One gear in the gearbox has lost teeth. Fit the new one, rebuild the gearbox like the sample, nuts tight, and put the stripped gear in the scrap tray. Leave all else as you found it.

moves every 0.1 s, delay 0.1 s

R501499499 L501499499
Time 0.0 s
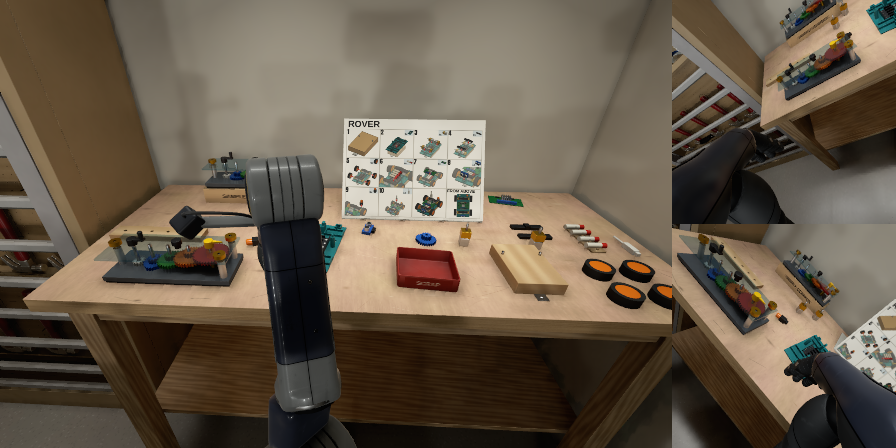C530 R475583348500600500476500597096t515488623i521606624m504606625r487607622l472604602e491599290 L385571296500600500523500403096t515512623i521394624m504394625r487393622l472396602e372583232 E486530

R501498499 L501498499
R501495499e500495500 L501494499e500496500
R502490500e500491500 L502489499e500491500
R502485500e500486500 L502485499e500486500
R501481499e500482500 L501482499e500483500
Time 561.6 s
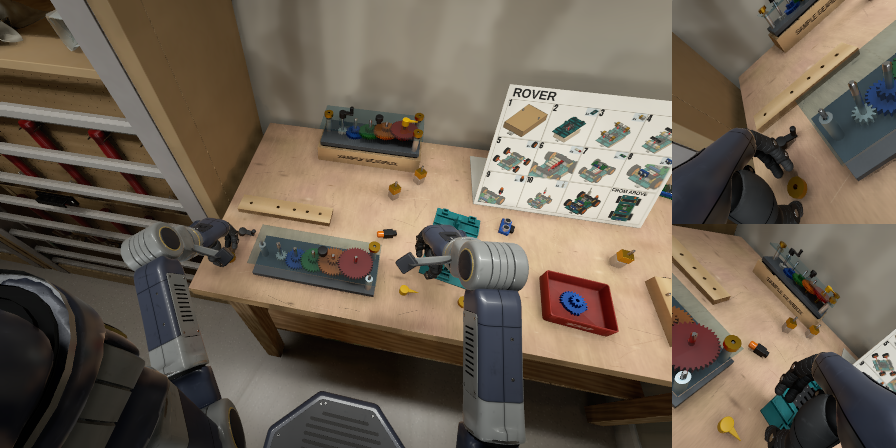C555 R549646326500600501494499600034t515522625i524571625m506571625r490541566l479539559e549632231 L433663344500600500478500402034t515477625i524429625m506428626r490460566l479461560e454632250 E512555

R534506480500494500500
R531508482500495500500
R527512486e514498486
R522517490499499500500
R515518494
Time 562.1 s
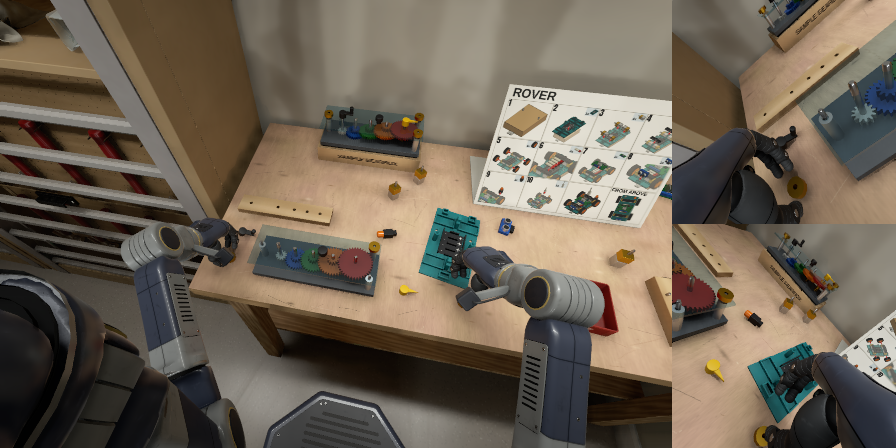C555 R566651317500600501486499599034t515522625i524571625m506571625r490541566l479539559e557631222 L433663344500600500478500402034t515477625i524429625m506428626r490460566l479461560e454632250 E512555

R510518496
R504516497
R501514498e512496490
R500512499
R500509499
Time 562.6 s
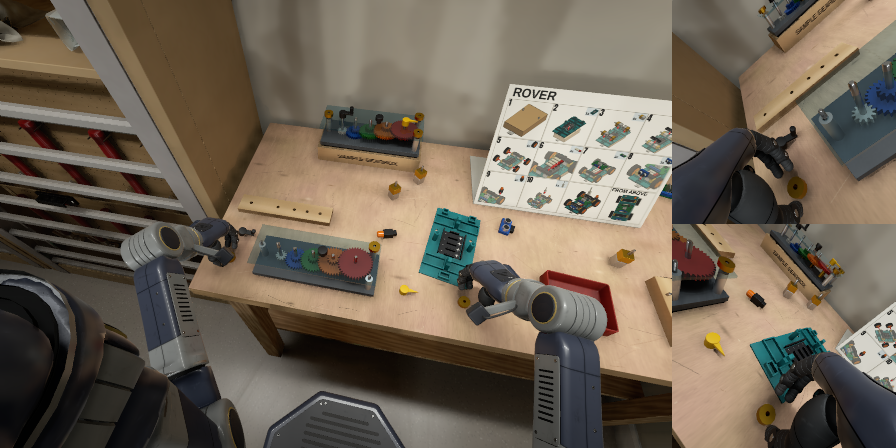C555 R569660316500600500486500599034t515522625i524571625m506571625r490541566l479539559e563630217 L433663344500600500478500402034t515477625i524429625m506428626r490460566l479461560e454632250 E512555

R500505499
hold
hold
hold
R499500499
R499501499
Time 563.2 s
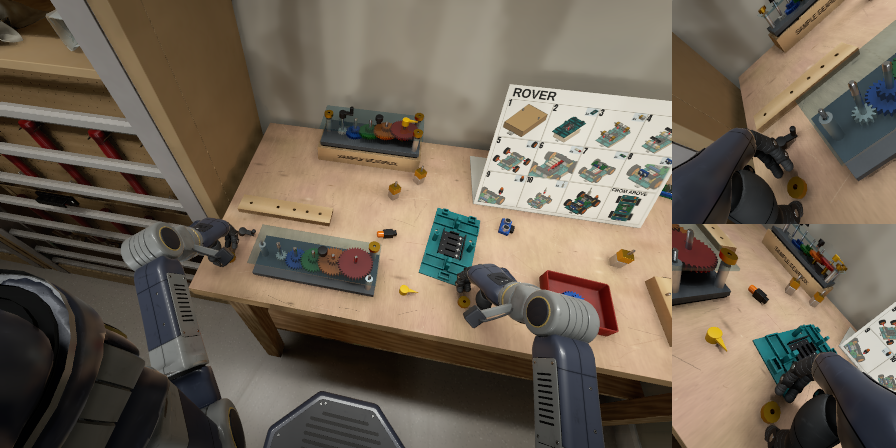C555 R569662316500600500486500599034t515522625i524571625m506571625r490541566l479539559e563629216 L433663344500600500478500402034t515477625i524429625m506428626r490460566l479461560e454632250 E512555

R500502499
R500503499
R500504499
R500505500
R499506499
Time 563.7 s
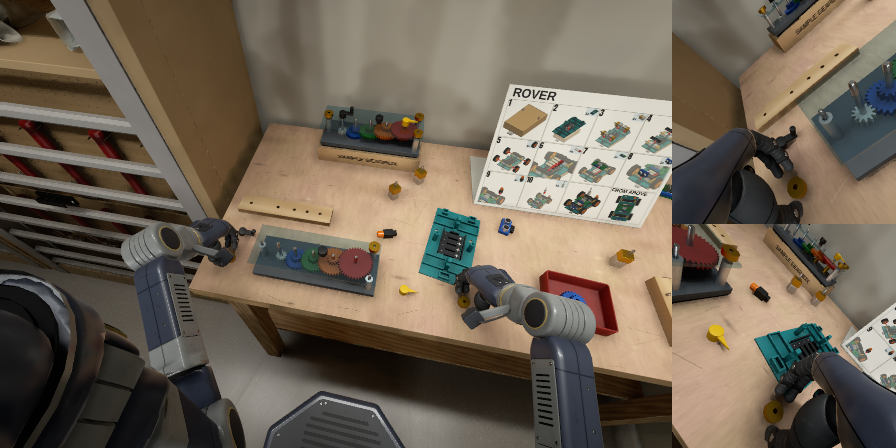C555 R569664316500600500486500599034t515522625i524571625m506571625r490541566l479539559e564629216 L433663344500600500478500402034t515477625i524429625m506428626r490460566l479461560e454632250 E512555

R499505499
R500504500
R499503500
R499502499
hold
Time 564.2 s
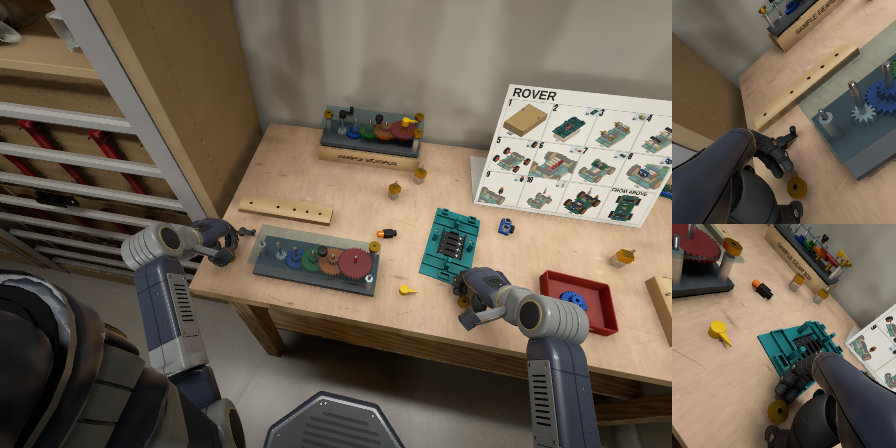C555 R569667316500600500486500599034t515522625i524571625m506571625r490541566l479539559e564629215 L433663344500600500478500402034t515477625i524429625m506428626r490460566l479461560e454632250 E512555

R500500499
R500500499
hold
Rt500505500i500497500m500497500
Rt500506500i500496500m500496500
Rm500496500
Rt500505500i500496500m500496500
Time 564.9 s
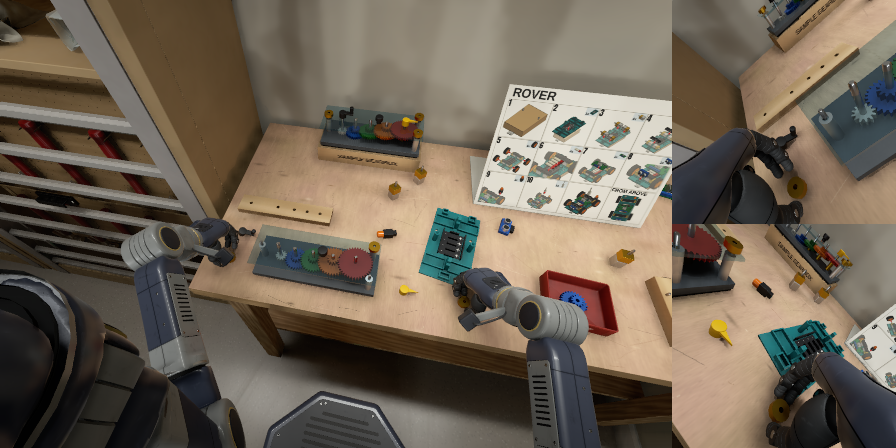C555 R569667316500600500486500599025t515527625i524568625m506567625r490541566l479539559e564629215 L433663344500600500478500402034t515477625i524429625m506428626r490460566l479461560e454632250 E512555

Rt500504500i500496500m500496500
Ri500496500m500496500
Rt500504499i499500500m500499500
Rt501512496i499497499m500496498r500500498l500501498
Rt502520493i499493497m500492496r500500497l500500497
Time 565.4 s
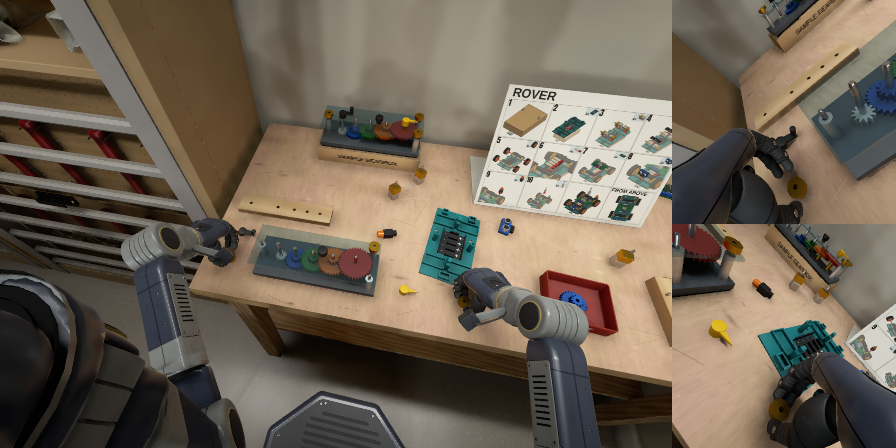C555 R569667316500600500486500599019t515531624i523565625m506565625r490541565l479539559e564629215 L433663344500600500478500402034t515477625i524429625m506428626r490460566l479461560e454632250 E512555

Rt502519493i499491497m500490496
Rt501518494i499490497m500489496r500500497l501500498
Rr500500497l501501498
Rl501501498
Rr500500497l500500498
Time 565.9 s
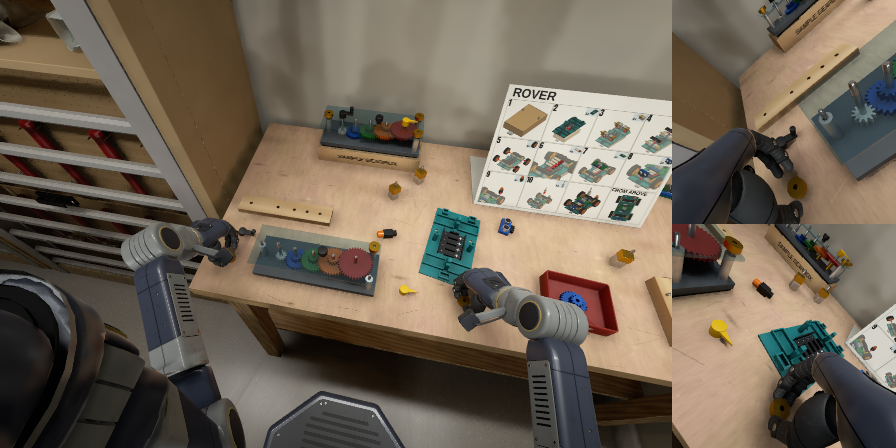C555 R569667316500600500486500599017t516532624i524564625m506565625r490541560l480540554e564629215 L433663344500600500478500402034t515477625i524429625m506428626r490460566l479461560e454632250 E512555

hold
Rr500501497l500500498
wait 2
R500497499i498492498r500501498l500501499
R500494499
R500491499
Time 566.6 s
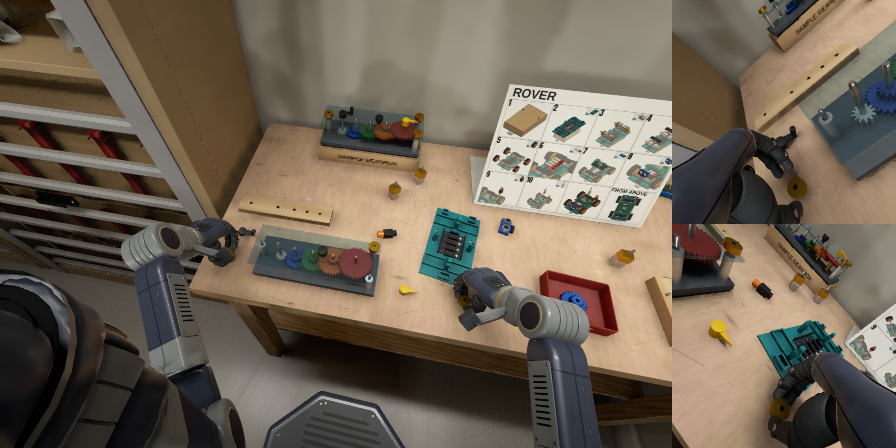C555 R569666316500600500486500599017t516532624i524564625m506565625r490542556l479541552e564629215 L433663344500600500478500402034t515477625i524429625m506428626r490460566l479461560e454632250 E512555

R500489499r499501499l499501499
R499488499
R498486499500498500500
R494482500500492500500
R488479501500487500500
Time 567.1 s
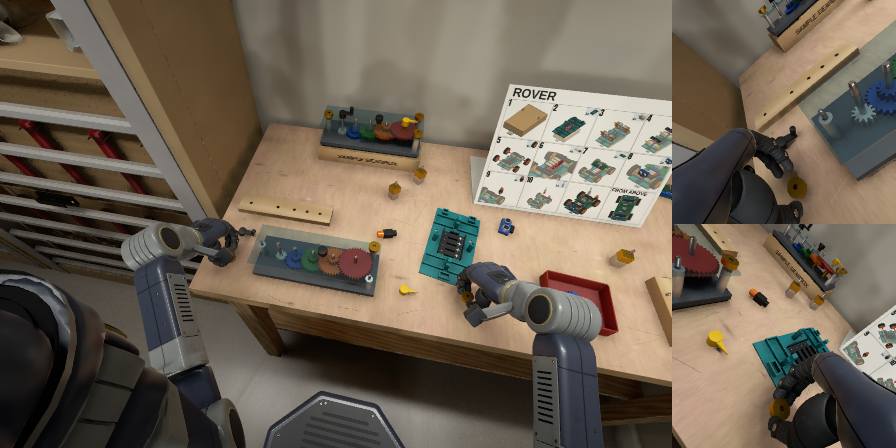C555 R568658316500600500480500598017t516532624i523564625m506565625r489543555l478542551e561630219 L433663344500600500478500402034t515477625i524429625m506428626r490460566l479461560e454632250 E512555

R486478502500484500500
R486479502500484500500
R485482501500484500500
R485484500500484500500
R483488501500484500500e473496531
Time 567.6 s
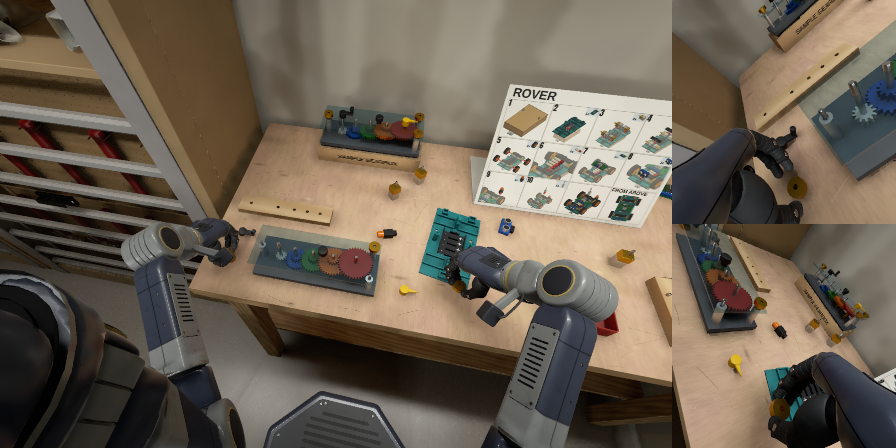C555 R560648317500600501452499588017t516532624i523564625m506565625r489543555l478542551e544632236 L433663344500600500478500402034t515477625i524429625m506428626r490460566l479461560e454632250 E512555

R482493503500484500500
R482496503499484500500
R482497502499485500500t500518494m499489495
R482497502500485500500
R482496502500484500500
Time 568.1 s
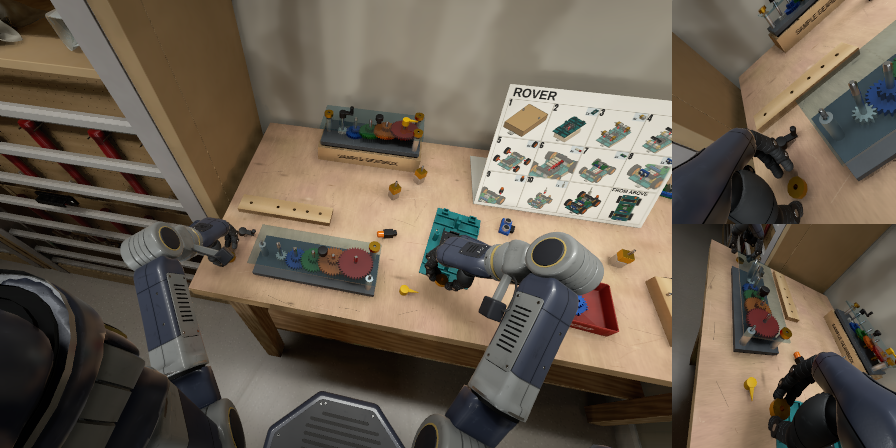C555 R550645319500600500427500569017t515532624i523564625m506565625r489543555l478542551e537629246 L433663344500600500478500402034t515477625i524429625m506428626r490460566l479461560e454632250 E512555

R481496502500484500500
R480497501500484500500
R481497501500484500500
R482496502500485501500
R481496501500485501500
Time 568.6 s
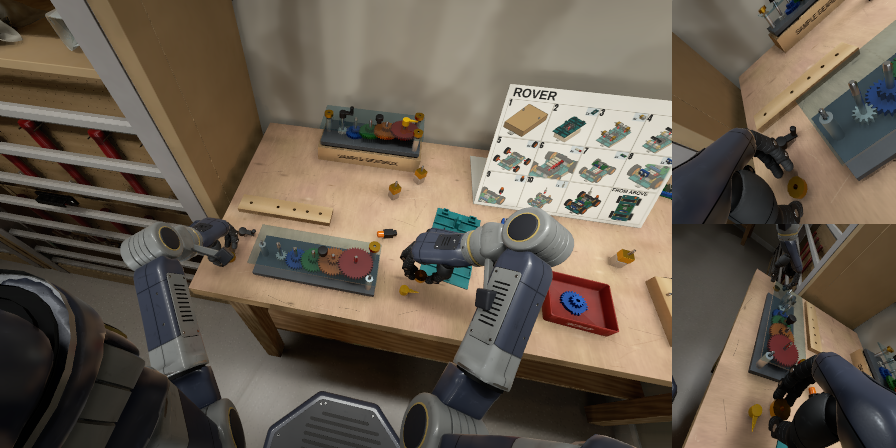C555 R539643320500600500410500543017t515532624i523564625m506564625r489543555l478542551e534627253 L433663344500600500478500402034t515477625i524429625m506428626r490460566l479461560e454632250 E512555

R481496501500484500500e492494512
R481496502500484500500
R480495503501484500500e506498510
R481496503501485500500e520502507
R483498501500485500500e522502508
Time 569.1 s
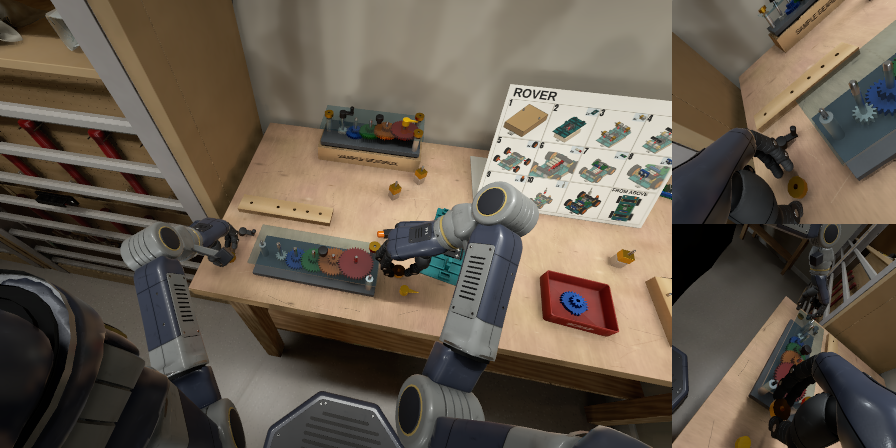C555 R528641322501600501401500514017t515532624i523563625m506564625r489543555l478542551e536626259 L433663344500600500478500402034t515477625i524429625m506428626r490460566l479461560e454632250 E512555

R483500500499486501500
R482502501500488501500e502498508
R481503502500488500500
R483504502500489500500
R488505501501493501500
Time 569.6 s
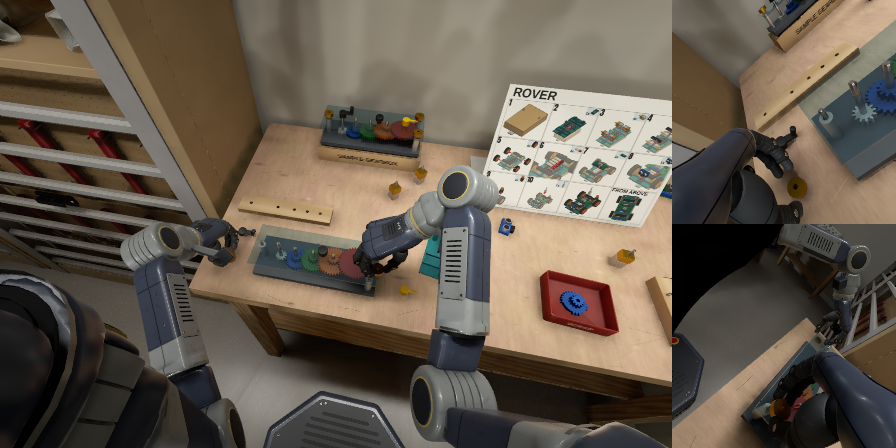C555 R518643323501600500401500489017t515532624i523563625m506564625r489543555l478542551e538625263 L433663344500600500478500402034t515477625i524429625m506428626r490460566l479461560e454632250 E512555

R495506500501497501500
R500506499
R501505499
R501504499500500500500
R501503499
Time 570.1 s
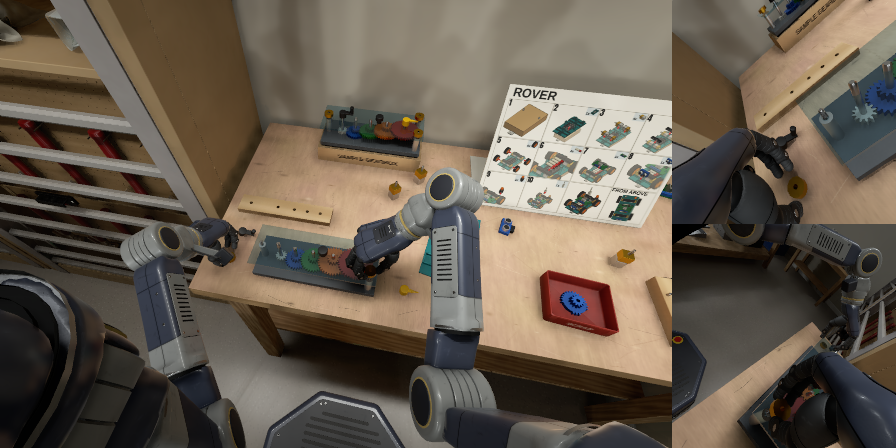C555 R516646323500600500401500486017t515532624i523563625m506564625r489543555l478542551e538625262 L433663344500600500478500402034t515477625i524429625m506428626r490460566l479461560e454632250 E512555

hold
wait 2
R500500498
hold
R501501498
hold
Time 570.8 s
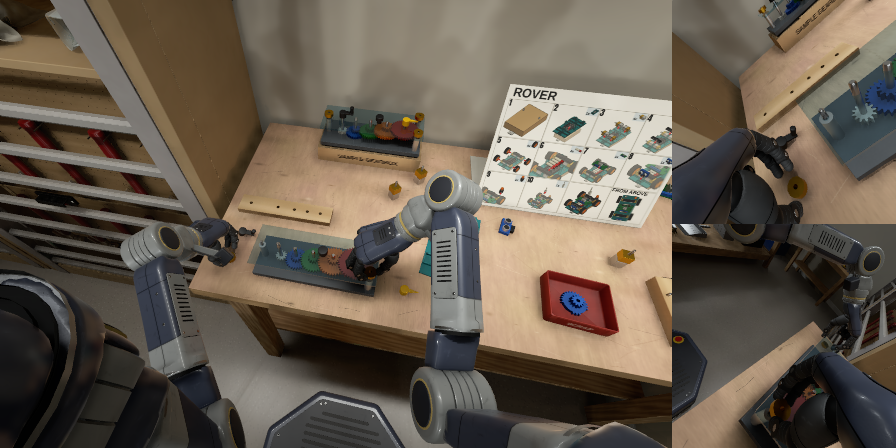C555 R516647323500600500401500486017t515532624i523563625m506564625r489543555l478542551e538625262 L433663344500600500478500402034t515477625i524429625m506428626r490460566l479461560e454632250 E512555

R501501499
R500502499
R500502498
R501502498
R501501499
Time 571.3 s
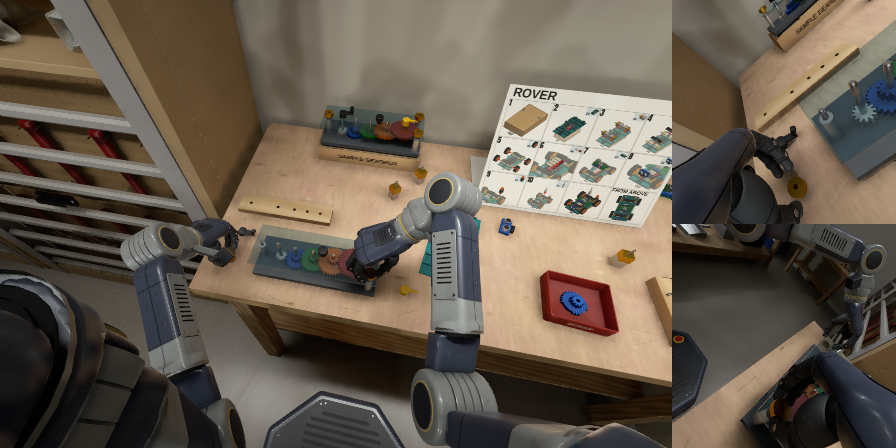C555 R517648323500600500401500486017t515532624i523563625m506564625r489543555l478542551e538626261 L433663344500600500478500402034t515477625i524429625m506428626r490460566l479461560e454632250 E512555

hold
hold
R500500500
R500501500
R500501499
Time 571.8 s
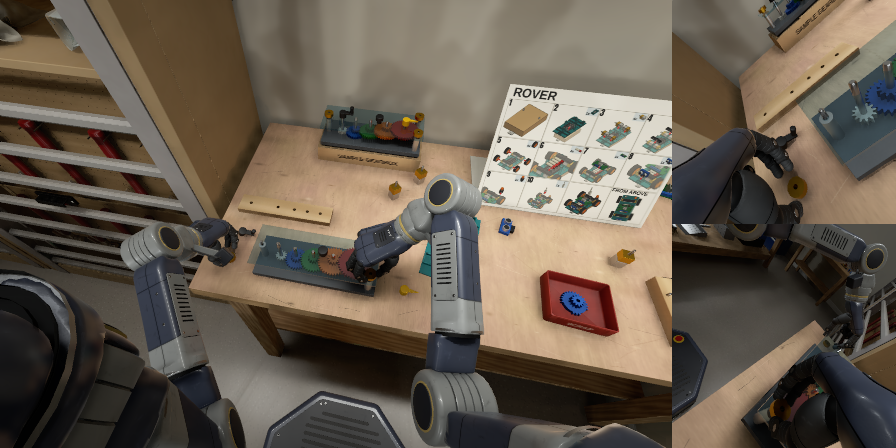C555 R517649323500600500401500486017t515532624i523563625m506564625r489543555l478542551e539626261 L433663344500600500478500402034t515477625i524429625m506428626r490460566l479461560e454632250 E512555

R500501499t500517494i500492497
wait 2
R500499499
hold
R500499499500501500500
R500499499500507500500
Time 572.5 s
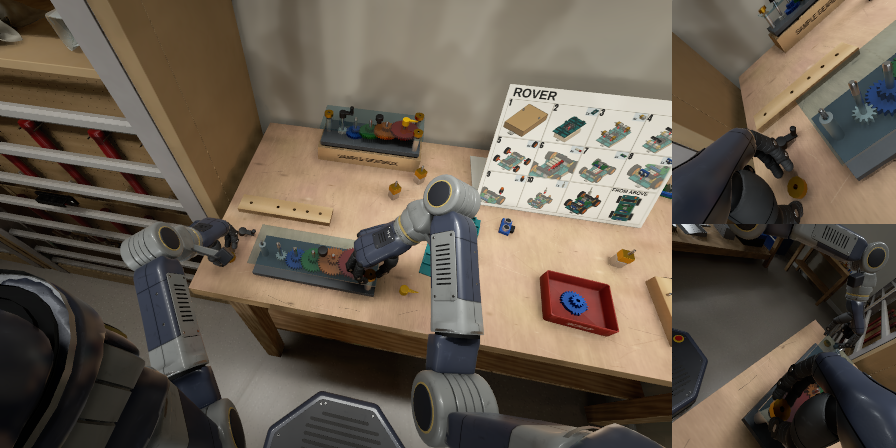C555 R516649323500600500401500486017t515532624i525562624m506564624r489543555l478542551e539626261 L433663344500600500478500402034t515477625i524429625m506428626r490460566l479461560e454632250 E512555

R500499499500515500500
R500499499501524500500t501518494i498494499
R500499498501530500500
R500499498500533500500
R500500499500534500500
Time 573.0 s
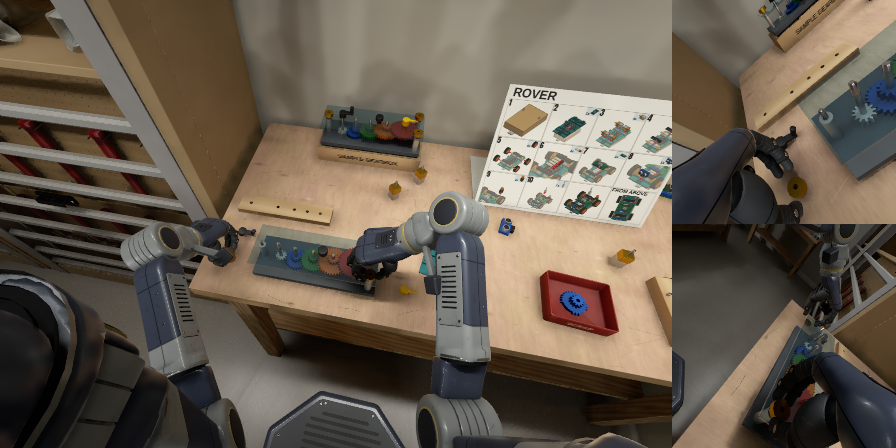C555 R516649323500600500404500527017t514532624i524562625m506564624r489543555l478542551e541630249 L433663344500600500478500402034t515477625i524429625m506428626r490460566l479461560e454632250 E512555

R500500499500534500500
R499500499500534500500
R499500499501534500500
R500500499501533500500
R499500499500533500500
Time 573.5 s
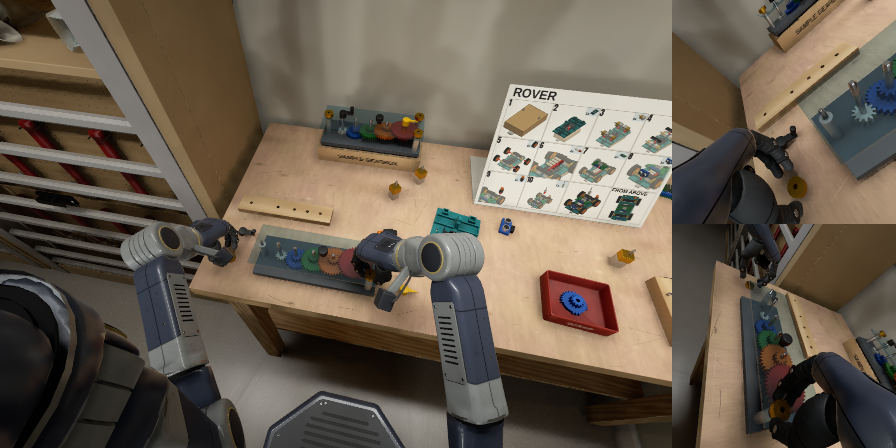C555 R516649323500600501440500580017t514532624i524562625m506564624r489543555l478542551e548632235 L433663344500600500478500402034t515477625i524429625m506428626r490460566l479461560e454632250 E512555

R499500500500534500500
R500500500500534500500
R500500500500534500500
R500500500500534500500
R500500500500534500500t503519494i499494498
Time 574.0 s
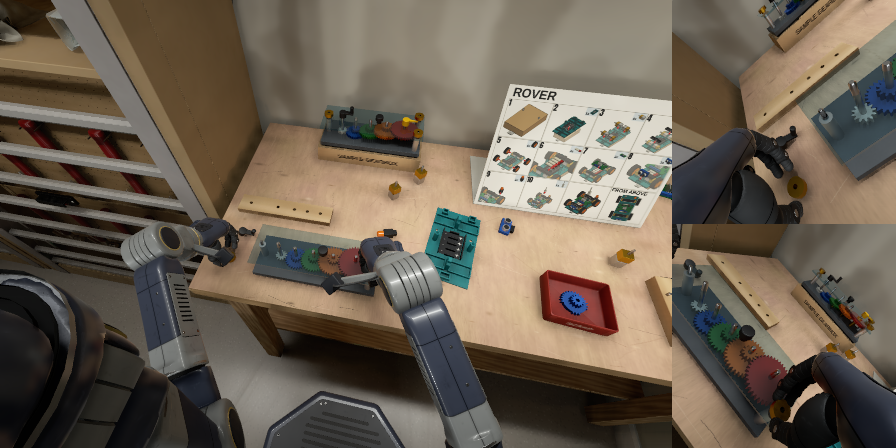C555 R516649324500600500501500600017t514531624i524562625m506564624r489543555l478542551e548632235 L433663344500600500478500402034t515477625i524429625m506428626r490460566l479461560e454632250 E512555

R500500500500534500500
R500500500500534500500e475496512
R500499500500534500500
R500499499500534500500
R501500499499535500500
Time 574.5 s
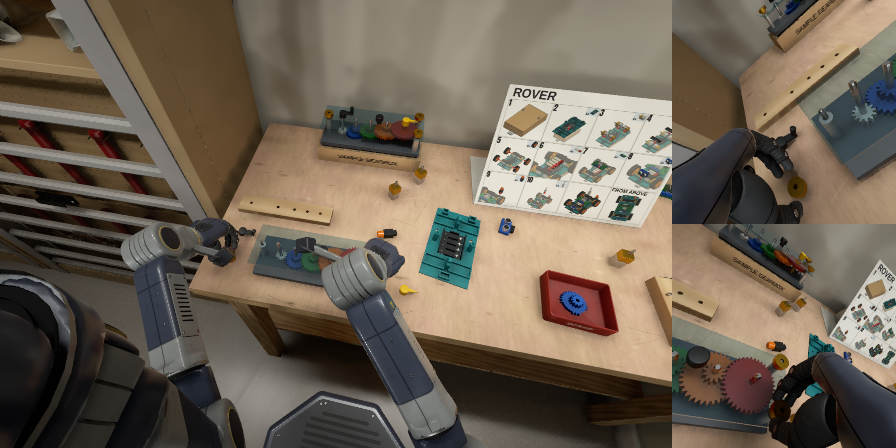C555 R516649324501600501562499579017t514531624i524562625m506564624r489543555l478542551e536630242 L433663344500600500478500402034t515477625i524429625m506428626r490460566l479461560e454632250 E512555

R501500499499535501500
R500500499500534500500
R500499499500532500500
R501499499500526500500
R501500499500519500500e482489509
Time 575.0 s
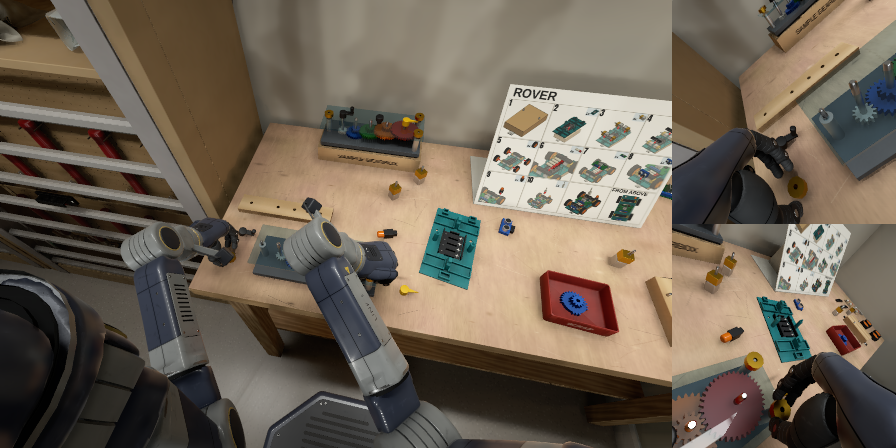C555 R516649324501600501596499527017t514532624i524562625m506565624r489543555l478542551e523624251 L433663344500600500478500402034t515477625i524429625m506428626r490460566l479461560e454632250 E512555

R501500498500510500500
hold
hold
R500500499499500501500t502514496i499495498m500492497
Rt500505499i500498499m500497499
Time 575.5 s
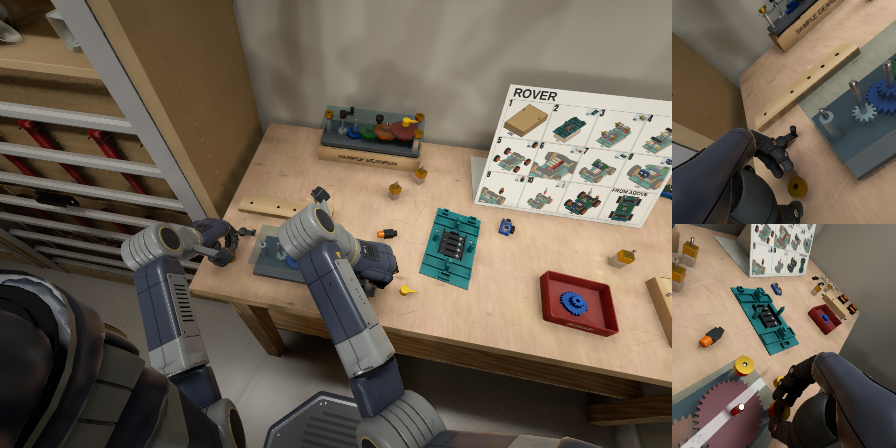C555 R516650324501600501599499514017t515532624i524563625m506564624r489543555l478542551e520622251 L433663344500600500478500402034t515477625i524429625m506428626r490460566l479461560e454632250 E512555

Rt500499500i500501500m500501500
Rt500498500i500502500m500502500
Rt500497500i500503500m500503500
Rt500496500i500504500m500504500
Rt500493500i500506500m500506500r500498504l501498504
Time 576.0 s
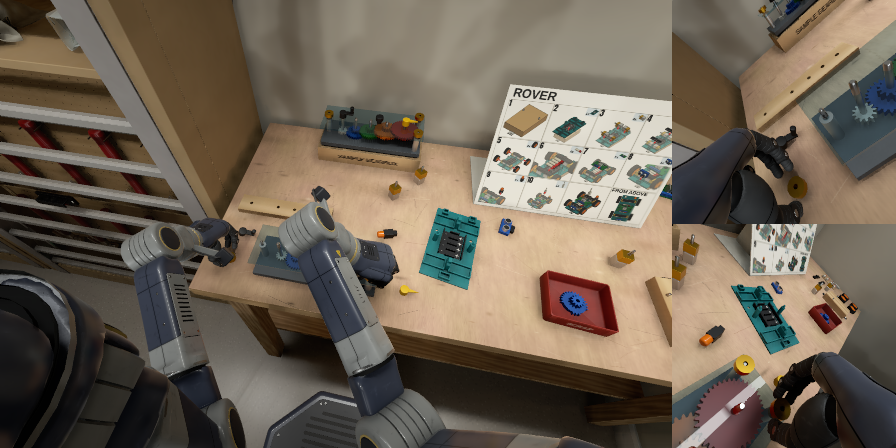C555 R516650324500600500599500514024t515528624i524567625m506569625r489543555l478542551e520622252 L433663344500600500478500402034t515477625i524429625m506428626r490460566l479461560e454632250 E512555

Rm500504500r500499503l500499503
Rm500501500r500498507l501498506
Ri499501501r500499504l500500503
R501499499500498500500l500500503
R501499499500489500500r500500502l500500502
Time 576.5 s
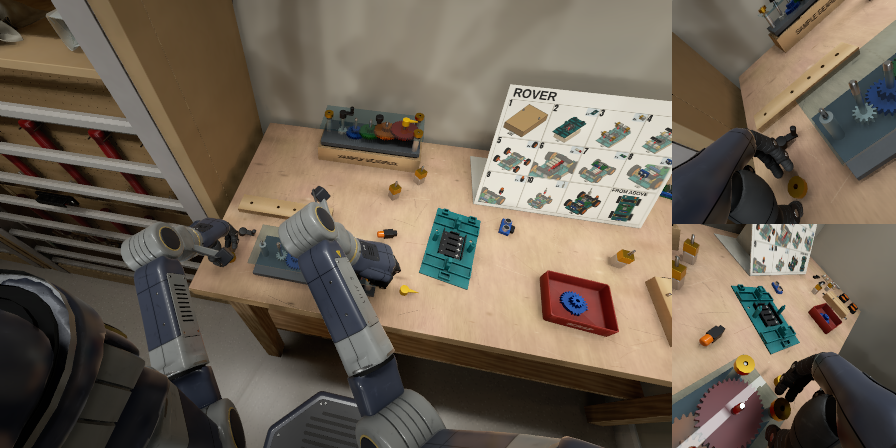C555 R516650324500600500599500515034t515523624i524572626m506572625r490540562l478540557e520622252 L433663344500600500478500402034t515477625i524429625m506428626r490460566l479461560e454632250 E512555

R501500499501478500500
R502500498500465500500r500500503l501499502
R502500498500454500500
R501500498500450500500
R501499499500449500500
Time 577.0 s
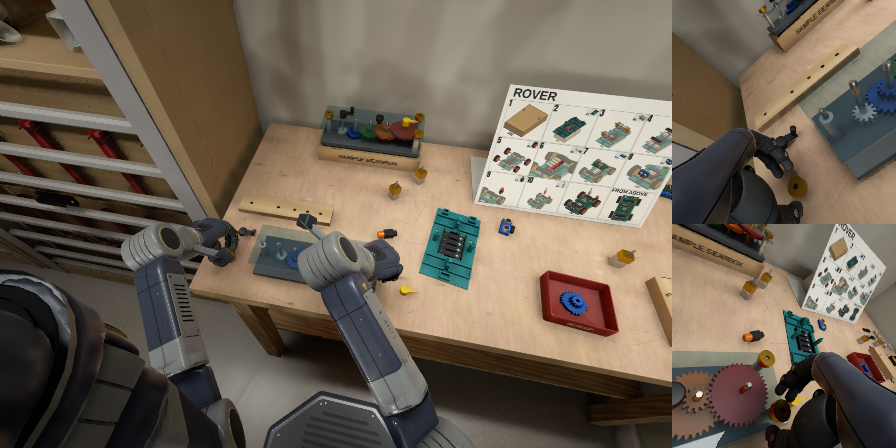C555 R516650324501600500565500576034t515523624i523571626m506572625r490540565l479539559e536630242 L433663344500600500478500402034t515477625i524429625m506428626r490460566l479461560e454632250 E512555

R501499499500449501500
R501500499500450501500
R501500499501451500500
R501499499501452500500
R501499499500452501500
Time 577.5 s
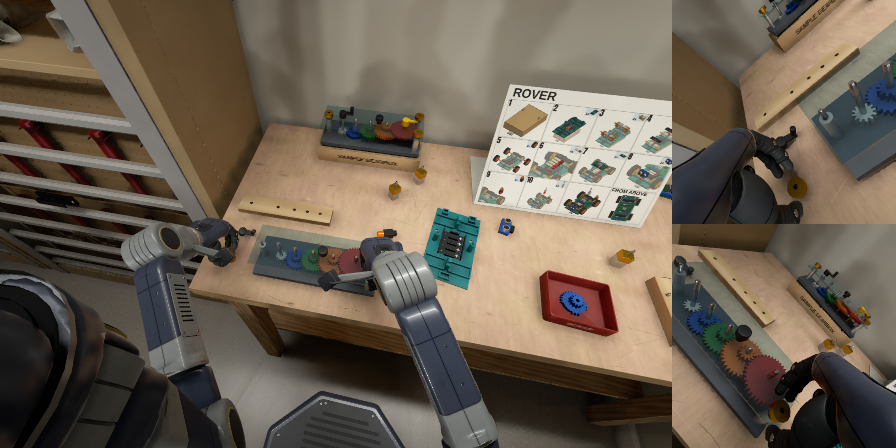C555 R516650324501600500475500597034t515523624i523571626m506572625r490540565l479539559e549632234 L433663344500600500478500402034t515477625i524429625m506428626r490460566l479461560e454632250 E512555

R501500499499452501500
R501500500500451500500e479497525
R501500500500450500500
R500499499499449501500
R501499500500449501500
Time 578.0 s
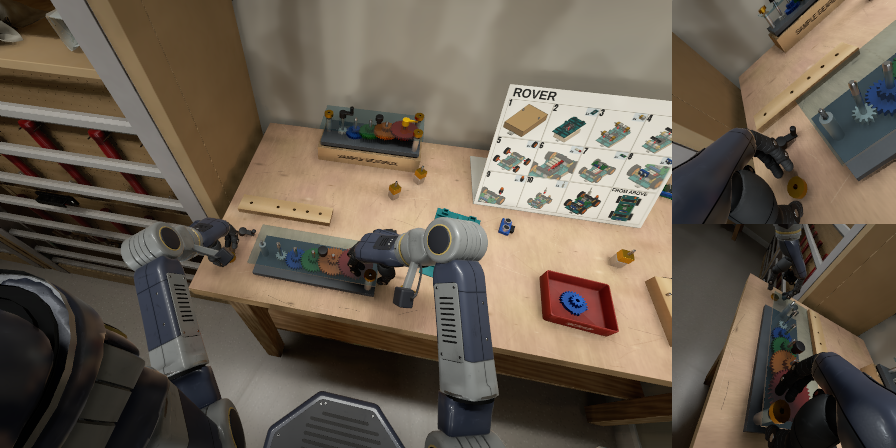C555 R516650323500600500406500535034t515523624i523571626m506572625r490540565l479539559e540630249 L433663344500600500478500402034t515477625i524429625m506428626r490460566l479461560e454632250 E512555

R501499500500458500500
R501499499500469500500
R501499499500482500500
hold
hold
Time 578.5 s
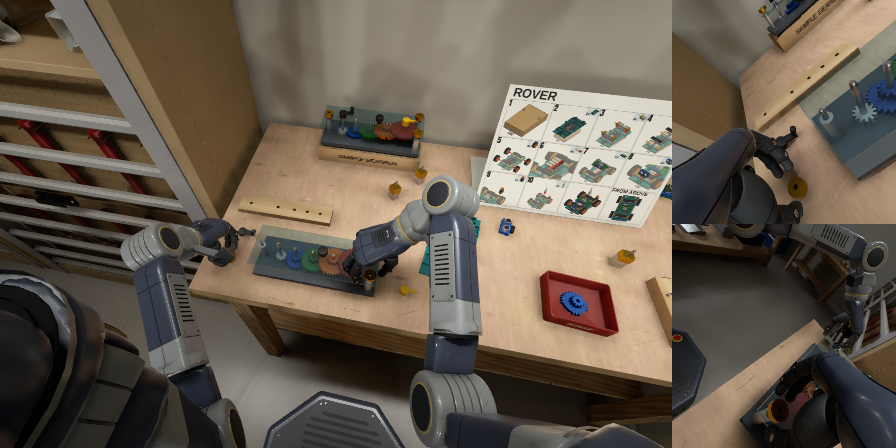C555 R516650323500600500401500486034t515523624i523571626m506572625r490540565l479539559e538626261 L433663343500600500478500402034t515477625i524429625m506428626r490460566l479461560e454632250 E512555

Rt500502500i500496500m501499501
Rt500505500i500494500m501491501
Ri500494499m500496500
Rt500504500i500494499m500494499
Rt500504500i500496500m500497500
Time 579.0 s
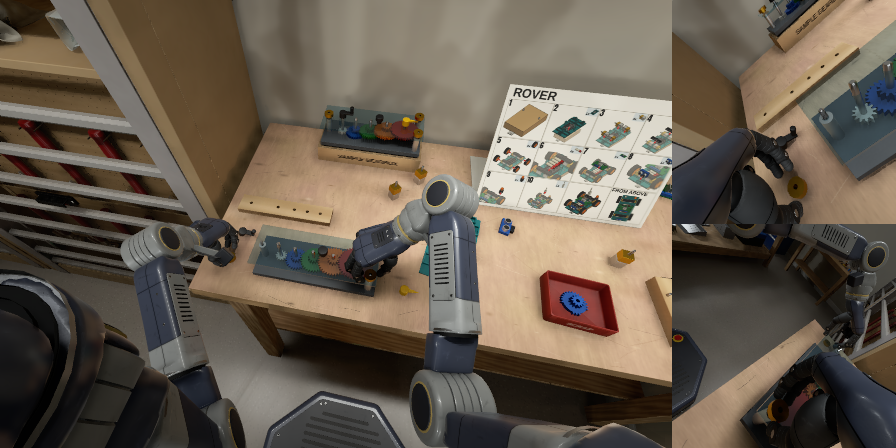C555 R516650324500600500401500486023t515527624i523565625m506566625r490540565l479539559e538626261 L433663344500600500478500402034t515477625i524429625m506428626r490460566l479461560e454632250 E512555

Rt500504500
Rt500504499i500499500m500499500
Rt501509497i500497498m499497498r500500497l500500498
Rt501514496i499494498m499495497l501500497
R500500499500507500500i499494498
R500499499500516500500t501515496i499493498m500493498r500500497l501501497
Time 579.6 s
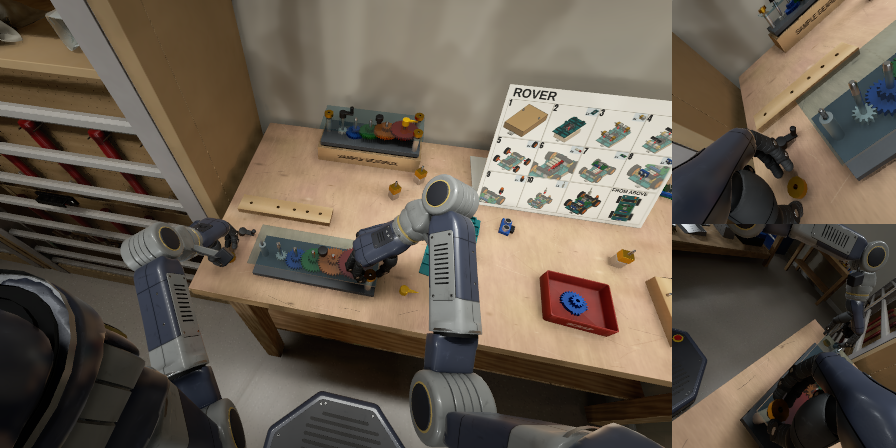C555 R516650324500600500401500488018t515530624i524563625m506563625r490540563l479539557e538626260 L433663344500600500478500402034t515477625i524429625m506428626r490460566l479461560e454632250 E512555

R500499499500526500500i499492498
R500500499500535500500t502514496i499493498r500500497l500500498
R500500499501540500500r500501497l500500498
R500500499501541500500t503516495i498493497l500500498
R500500499500540500500t503518494i498492497m500493497r500501497l500501498
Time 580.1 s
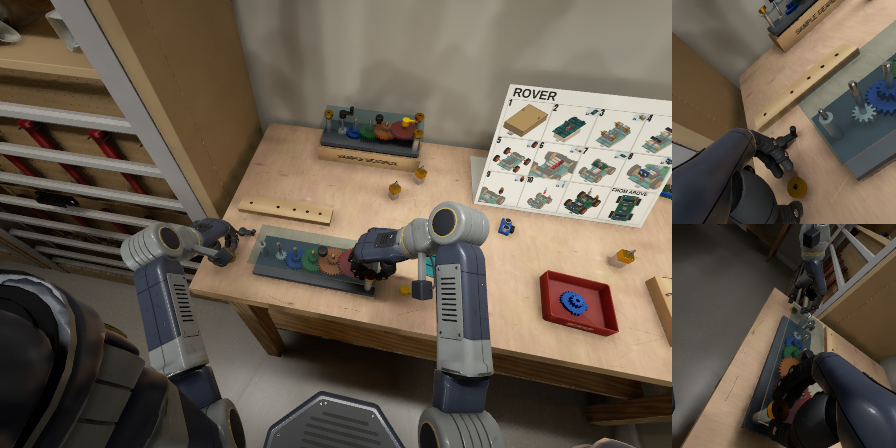C555 R516650324500600500412500547017t514530624i524562625m506562625r490541559l479540554e542631244 L433663344500600500478500402034t515477625i524429625m506428626r490460566l479461560e454632250 E512555

R500500499500540500500t504520493i498491497m500492496r500501498
R500500499500541500500l500501499
R500500499500541500500i498490497m500492497r500501499l500501499
R500500499501541500500t504519494r500501499
R500500500501541500500
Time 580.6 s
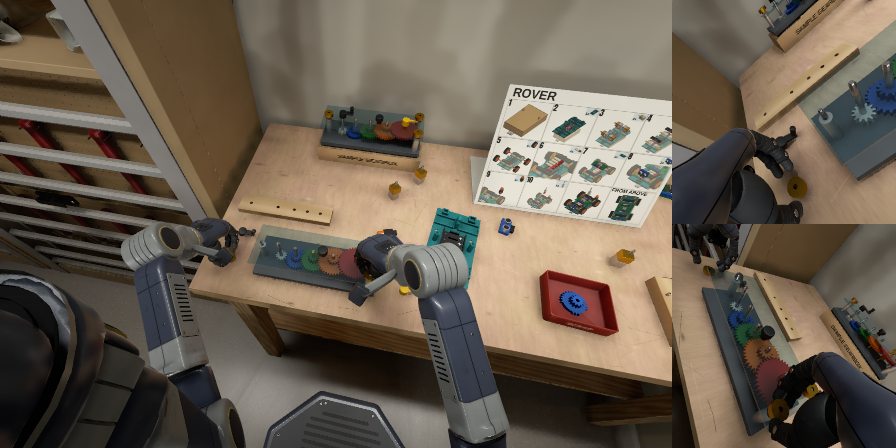C555 R516650324501600500470500595017t514531624i524562625m506562624r490542557l478541551e549632234 L433663344500600500478500402034t515477625i524429625m506428626r490460566l479461560e454632250 E512555

R500500500500541501500
R500500500500541501500e481498510
R500500500500541500500
R500500499499541500500
R500500499499541500500
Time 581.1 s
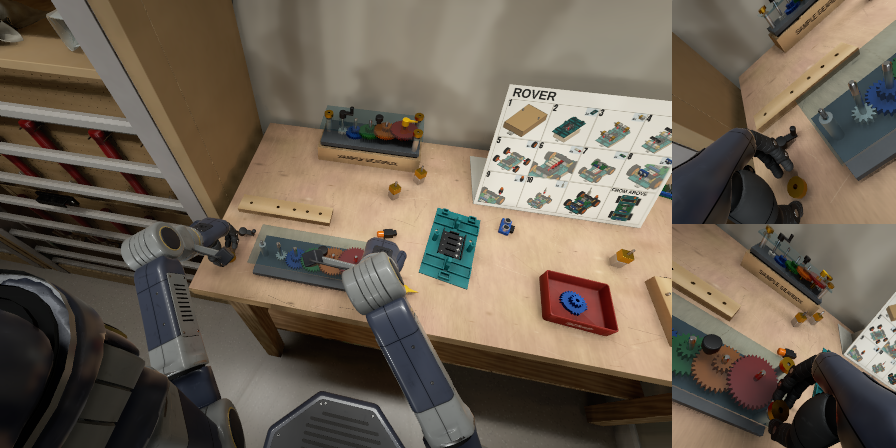C555 R517650324500600501546499589017t514530624i524562625m506561625r490543556l478541551e540631239 L433663344500600500478500402034t515477625i524429625m506428626r490460566l479461560e454632250 E512555

R500500500499541500500
R500500499499541500500
R500500499499541500500
R500500499499535500500
R500500499499525500500e475486512
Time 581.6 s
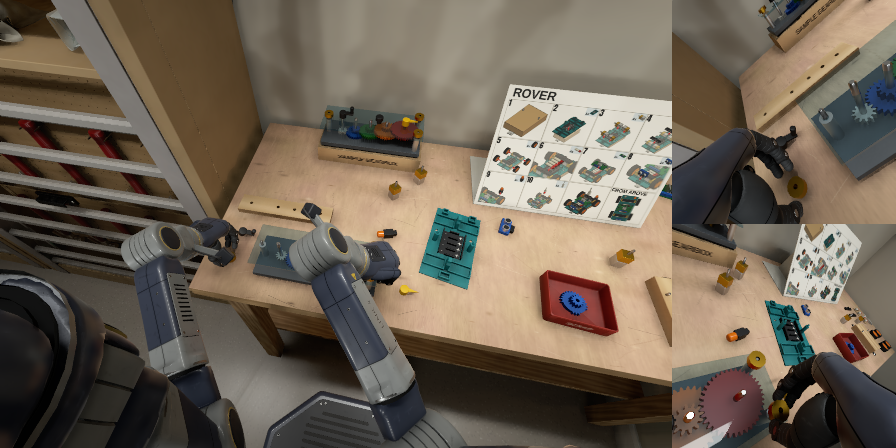C555 R517650324500600501595499532017t513530624i524562625m506562625r490543556l478541551e523624249 L433663344500600500478500402034t515477625i524429625m506428626r490460566l479461560e454632250 E512555

R500500499499514500500
Rt506520493l500501500
R500500499499502501500
hold
Rt505517495i498492497m500493497
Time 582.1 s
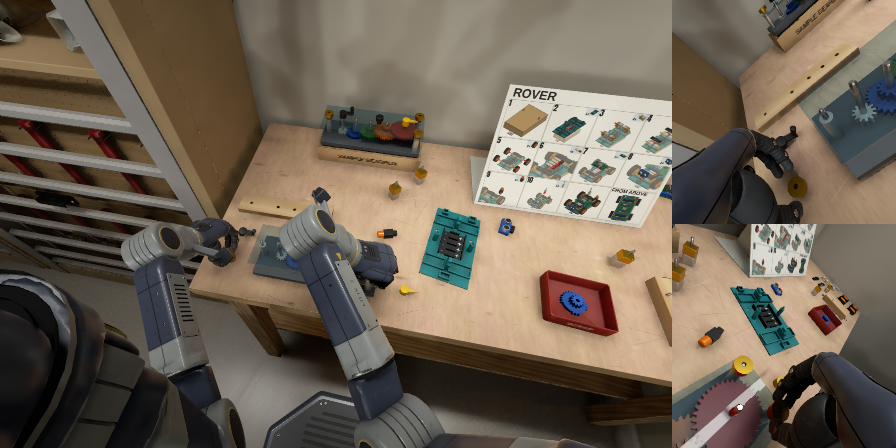C555 R517650324501600501599499514016t514531624i524562625m506562625r490543556l478542551e519622251 L433663344500600500478500402034t515477625i524429625m506428626r490460566l479461560e454632250 E512555

Rt502507498i499496499m500497499
Rt500499500i500501500m500501500
Rt500498500i500501500m500502500
Rt500497500i500503500m500503500
Rt500496500i500504500m500503500
